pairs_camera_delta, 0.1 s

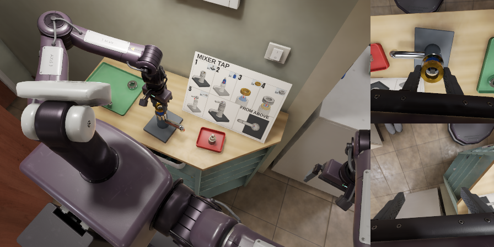R 412 189 715, 2 48 88, -84 -47 28, 110. L -107 -72 1048, 2 48 88, -84 -46 28, 42. Base. Camera 1052, -2 -48 -88

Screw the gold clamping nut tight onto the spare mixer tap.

R: position x=+0 y=+0 z=+0 rotation rx=+0.0 ry=+0.1 rz=+0.0 | L: position x=+0 y=+3 z=+5 rotation rx=+0.0 ry=+0.1 rz=-0.1 grip=-11 | base forward=+0 left=+0 turn_left=+0.0
